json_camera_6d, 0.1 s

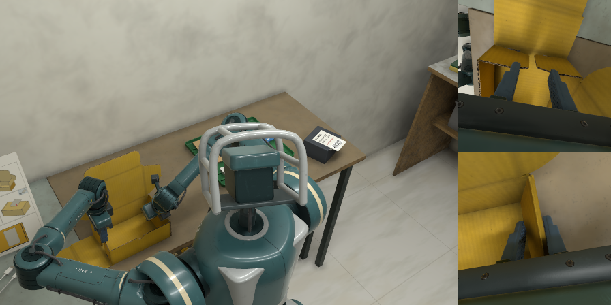R -255 205 1616, -32 32 89, 81 -39 43, 27. L -403 253 1487, -8 72 69, -57 -60 57, 42. Base. Camera 1274, 5 -75 -66
{"right": {"position": [-0.255, 0.205, 1.616], "rotation": [-0.489, -0.862, 0.136, 0.813, -0.393, 0.430], "gripper": 0.027}, "left": {"position": [-0.403, 0.253, 1.487], "rotation": [-0.821, 0.347, -0.453, -0.566, -0.599, 0.566], "gripper": 0.042}, "base": [0.000, 0.000, 0.000]}

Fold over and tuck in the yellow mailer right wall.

{"right": {"position": [-0.251, 0.208, 1.624], "rotation": [-0.504, -0.853, 0.133, 0.818, -0.422, 0.392], "gripper": 0.020}, "left": {"position": [-0.404, 0.265, 1.494], "rotation": [-0.823, 0.345, -0.450, -0.564, -0.585, 0.583], "gripper": 0.045}, "base": [0.000, 0.000, 0.001]}
